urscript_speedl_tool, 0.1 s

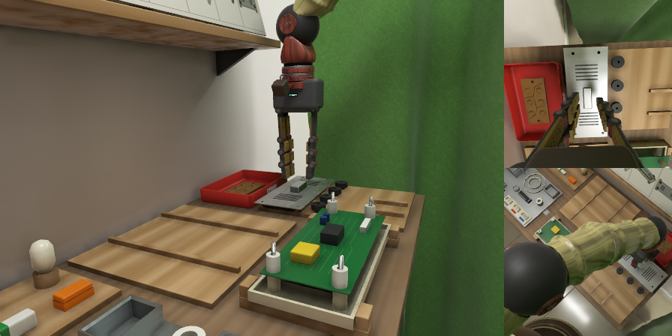R 92 169 727, 1 100 0, 88 -1 -47, 35. Camera 1056, -1 22 97, 100 3 0

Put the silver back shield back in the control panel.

speedl(in_tool([0.002, -0.013, 0.063, 0.00, 0.00, 0.00]), a=5)
rq_move(188)
